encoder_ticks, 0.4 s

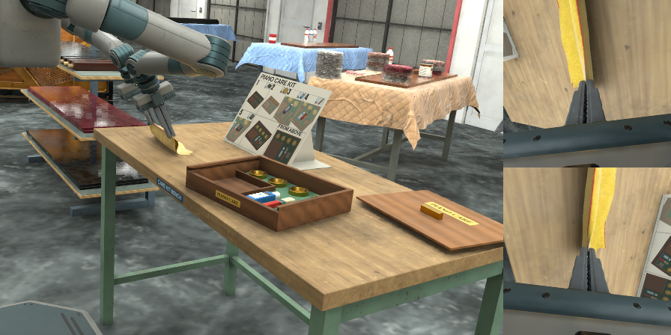R joints 73 12 -105 116 42 -92 27, 521 12 72, 44 -5 -90, 89 -14 44, 2. L joints 71 49 -103 127 36 -72 -6, 544 219 72, 43 -4 -90, -90 9 -44, 2. Torso joints 842. Base. Camera -317 -1676 526, 55 79 -28, 83 -55 9
2873,2190,850,3363,2525,1002,2359,2,2855,2610,875,3488,2458,1232,1978,2,842,0,0,2048

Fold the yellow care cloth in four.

2816,2137,756,3400,2350,895,2470,0,2743,2632,836,3550,2170,1199,2087,0,843,0,0,2048
